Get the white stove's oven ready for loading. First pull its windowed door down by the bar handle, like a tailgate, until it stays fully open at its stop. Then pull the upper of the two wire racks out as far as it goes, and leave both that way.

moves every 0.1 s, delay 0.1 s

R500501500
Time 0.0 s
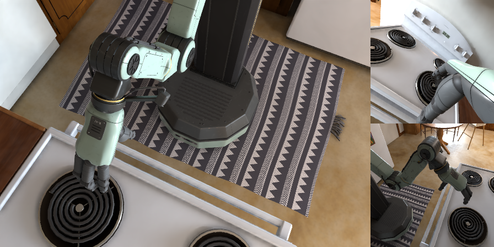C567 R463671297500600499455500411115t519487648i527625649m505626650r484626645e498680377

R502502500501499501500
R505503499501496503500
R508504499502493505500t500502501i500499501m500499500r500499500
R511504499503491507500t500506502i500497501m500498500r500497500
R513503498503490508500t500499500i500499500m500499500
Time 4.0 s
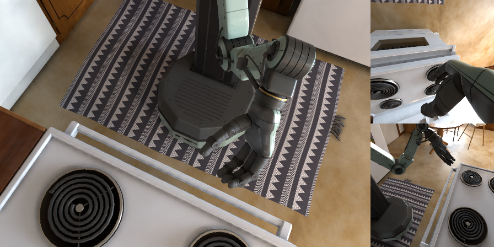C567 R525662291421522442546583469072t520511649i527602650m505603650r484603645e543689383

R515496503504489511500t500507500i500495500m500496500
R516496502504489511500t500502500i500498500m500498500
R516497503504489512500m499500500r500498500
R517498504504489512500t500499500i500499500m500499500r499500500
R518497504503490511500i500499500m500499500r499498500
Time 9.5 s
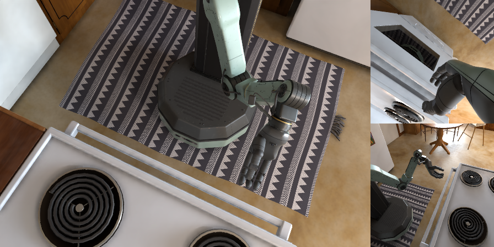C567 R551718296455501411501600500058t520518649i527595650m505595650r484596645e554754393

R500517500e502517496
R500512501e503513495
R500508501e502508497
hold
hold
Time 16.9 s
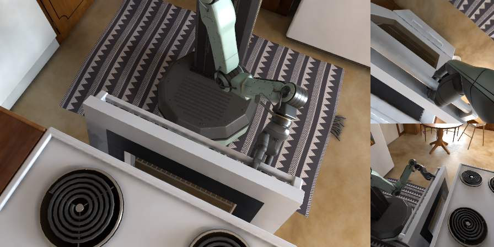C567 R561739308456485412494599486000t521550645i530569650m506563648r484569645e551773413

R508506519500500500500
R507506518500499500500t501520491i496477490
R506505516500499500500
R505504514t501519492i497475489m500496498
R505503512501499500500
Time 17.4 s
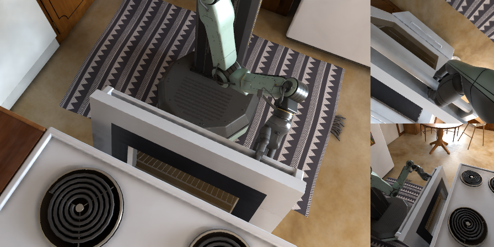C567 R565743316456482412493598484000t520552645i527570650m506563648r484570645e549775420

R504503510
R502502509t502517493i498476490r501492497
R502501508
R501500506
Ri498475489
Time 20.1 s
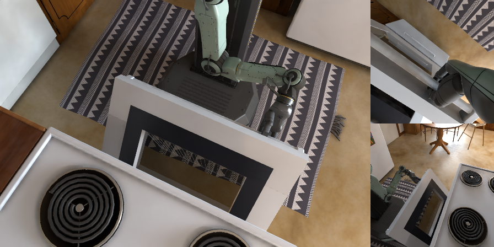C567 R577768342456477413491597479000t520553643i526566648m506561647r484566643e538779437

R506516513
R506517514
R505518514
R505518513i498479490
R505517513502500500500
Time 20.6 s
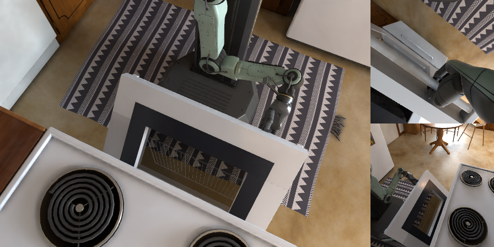C567 R580777348456475413490597477000t520553644i528565648m505560646r484565643e535779439

R505517514
R504518515
R504518515
R504517514t502523490i491487495m500499500r500501501
R503515513
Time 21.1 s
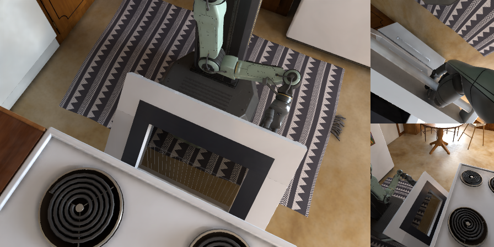C567 R584786353456474414492597476000t522551644i535563647m505559645r484564642e534779440

R503512511503500501500
R505509507502500501500t504518492i497481493r500499500
R505507506
R504506505
Rt503518491i497479491
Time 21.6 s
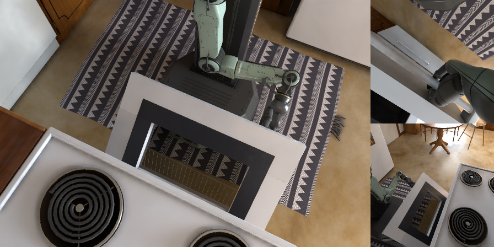C567 R585793357457475413490597477000t520554644i530568649m505560646r484564643e534779440

hold
hold
R502501503t502517493i496481493
R503504504
R504508506500500500500
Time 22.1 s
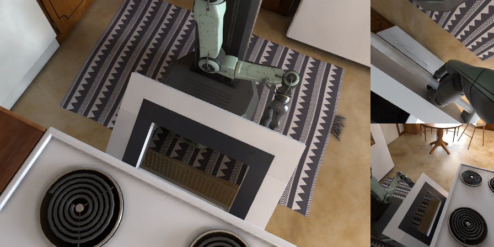C567 R585795358457475413490597478000t520554644i528567649m505560646r484564643e534779440

R505510507500500500500t502517492i499479491
R506513507500500500500
R506515508
R506517508500500500500t501516493i499480492
R505518508
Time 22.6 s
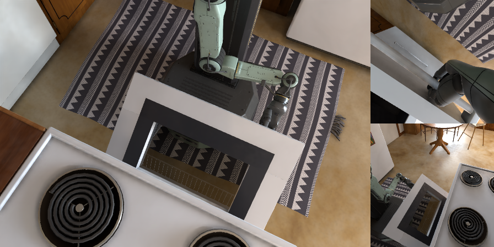C567 R586802360457473414489596476000t520554644i528566648m505560646r484564643e535779440

R505519508
R504519509500501500500t499516493i497482493
R505519510
R505520510501500501500
R505520510501500501500t499515493i498480491
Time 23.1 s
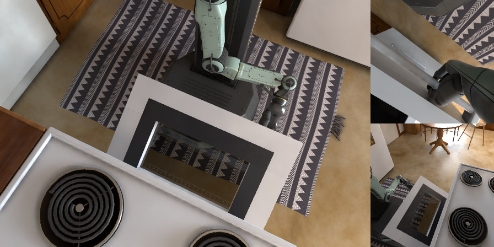C567 R588812364457471414489596474000t519555644i528567649m505560646r484564643e538779440

R505521510
R506521509501500500500t504518491i498482493
R506521509501500500500
R505520509
R505520508501501500500t503517492i497481492
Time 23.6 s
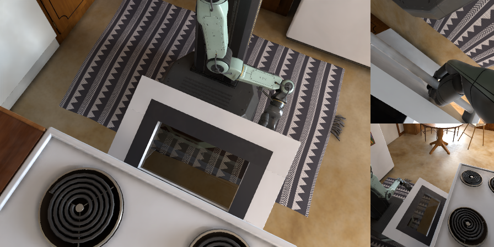C567 R589823366458469415487595472000t520556643i529567649m505561646r484564643e542778439

R504519507
R504518506t503518492i498480492m501496499
R505516505501500499500i500479492
R505514505
R505510505t504519491
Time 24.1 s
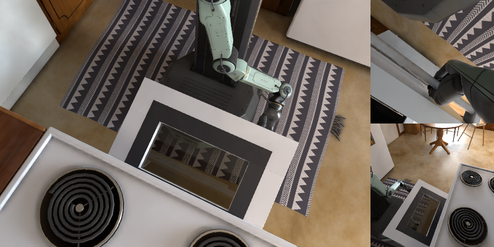C567 R589832368458467415486594470000t520556643i527568649m506561647r484564643e549777438

R504506505t503519491i499478491m500495498
R504504505
hold
hold
R503501505
hold
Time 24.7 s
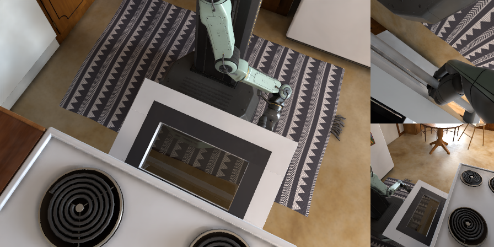C567 R590834368458468415487595470000t521557643i529568650m506559647r484564643e551777438

hold
R503500505e497505501
Re495509502
Re494511502
Re493513502
Re492516502
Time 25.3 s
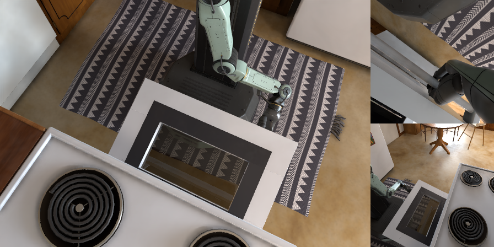C567 R590834368458468415487595470000t521557643i529568650m506559647r484564643e549780438

Re492518502
Re492519502
Re493520502
Re493520502
Re494520502
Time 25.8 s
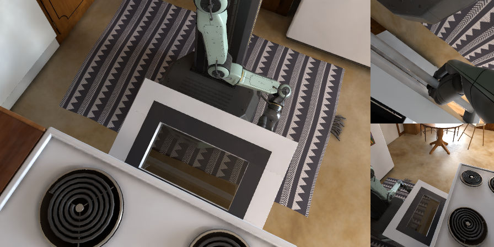C567 R590834368458468415488595471000t521557643i529568650m506559647r484564643e543790439

Re495520501
Re496520501
Re497520501
Re498520501
Re498520501
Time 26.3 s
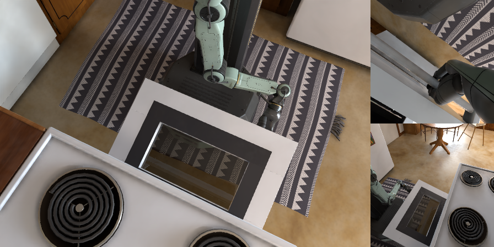C567 R590834368458468415488595471000t521557643i529568650m506559647r484564643e539801440

Re499520501
Re500520500
Re501519500
R503500505e502515500
Re502511500
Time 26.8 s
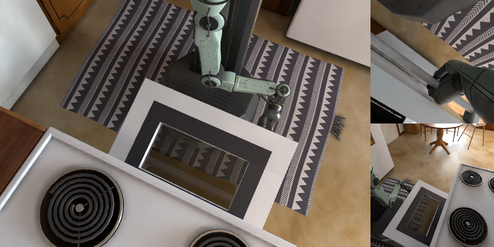C567 R590834368458468415487595471000t521557643i529568650m506559647r484564643e537813440

R503501505
Ri497478491e503505500
hold
hold
hold
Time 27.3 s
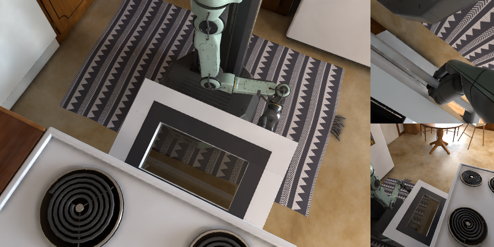C567 R590835368458468415487595470000t521557643i530568650m506559647r484564643e537817440

R503503505
R503506505
R503509505501501501500
R503511505
R503514505
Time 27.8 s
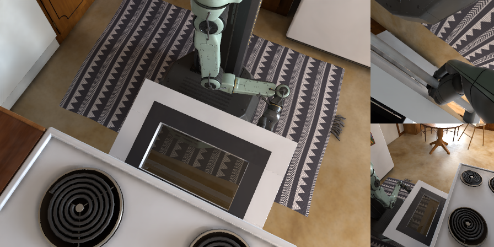C567 R590837368458467415487594470000t521557643i530567650m506559647r484564643e537816440

R503515505
R502516505501500501500
R502516505t502519491
R501517504501501500500
R501517504501501500500
